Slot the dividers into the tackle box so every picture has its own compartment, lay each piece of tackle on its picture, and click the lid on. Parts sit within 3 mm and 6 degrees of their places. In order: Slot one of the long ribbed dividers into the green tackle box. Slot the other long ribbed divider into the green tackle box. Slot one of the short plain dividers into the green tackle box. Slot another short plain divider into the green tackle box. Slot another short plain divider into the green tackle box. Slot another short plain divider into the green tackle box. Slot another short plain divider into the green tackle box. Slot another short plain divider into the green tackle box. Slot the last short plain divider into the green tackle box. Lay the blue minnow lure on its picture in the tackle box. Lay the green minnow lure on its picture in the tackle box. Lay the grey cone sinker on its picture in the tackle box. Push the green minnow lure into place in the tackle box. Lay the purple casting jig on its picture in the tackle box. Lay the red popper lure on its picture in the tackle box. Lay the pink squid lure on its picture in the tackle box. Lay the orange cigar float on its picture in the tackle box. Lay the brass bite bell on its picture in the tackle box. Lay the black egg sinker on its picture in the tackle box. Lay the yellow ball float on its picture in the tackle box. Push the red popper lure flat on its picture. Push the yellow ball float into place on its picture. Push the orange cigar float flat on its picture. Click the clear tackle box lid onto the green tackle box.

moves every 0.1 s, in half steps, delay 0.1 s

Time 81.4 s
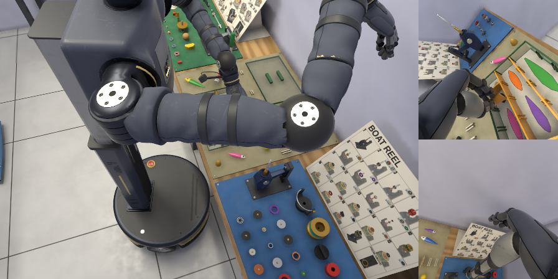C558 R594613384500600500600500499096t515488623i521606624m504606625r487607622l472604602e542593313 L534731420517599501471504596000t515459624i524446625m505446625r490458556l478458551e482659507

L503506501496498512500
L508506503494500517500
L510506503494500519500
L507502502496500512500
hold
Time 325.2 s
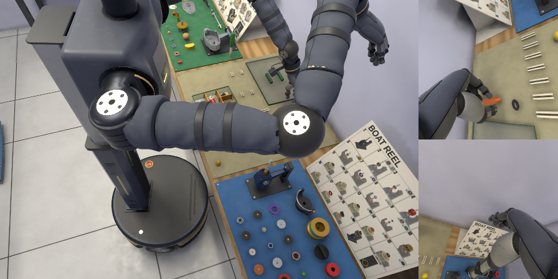C558 R592619385500600500600500500096t515488623i521606624m504606625r487607622l472604602e540598313 L594727440499599513433490573006t515468625i515439626m506457574r490460566l479461560e530626488

L559504514494538483500e477592490
L547504512492532484500e486574480
L533502509493522488500e496544478
L519500506497512493500e500522483
hold
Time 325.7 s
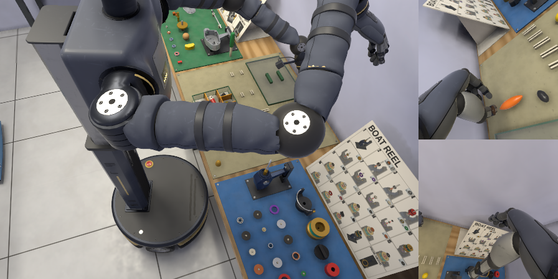C558 R592619385500600500600500500096t515488623i521606624m504606625r487607622l472604602e540598313 L608728443513599505455502589006t515468625i515439626m506457574r490460566l479461560e526646485

hold
hold
L498514501t500501499i500498499
L498532501t500505499i500495499
L498548501
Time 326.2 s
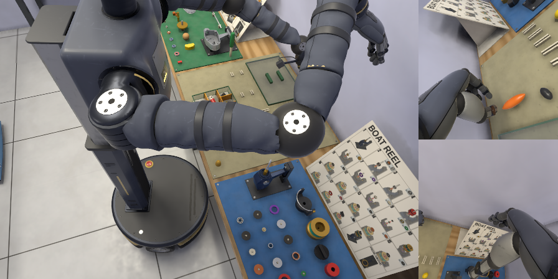C558 R592619385500600500600500500096t515488623i521606624m504606625r487607622l472604602e540598313 L609729443515599504457502590006t515468625i515439626m506457574r490460566l479461560e525648484

L498554501t500504500
L497552499
L499542498
L500526500
L501516502
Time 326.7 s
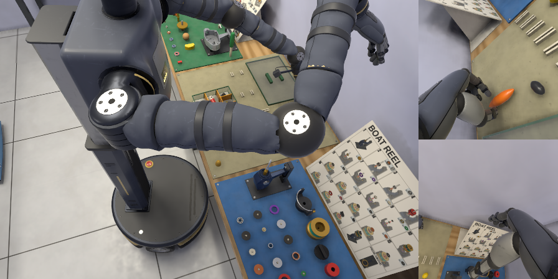C558 R592619385500600500600500500096t515488623i521606624m504606625r487607622l472604602e540598313 L608742443515599504457503590013t515473624i515434625m506457574r490460566l479461560e526656475

L500506500
hold
hold
hold
L500500500t500495500i500503500
hold
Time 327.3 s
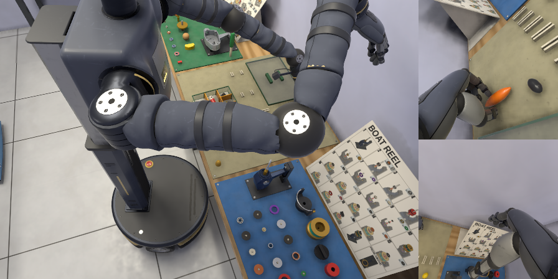C558 R592619385500600500600500500096t515488623i521606624m504606625r487607622l472604602e540598313 L608744443515599504457502590013t515473624i515434625m506457574r490460566l479461560e526658473

Lt500495500i500503500
Lt500496500i500503500
Lt500496500i500503500
Lt500496500i500504500
Lt500497499i500503499
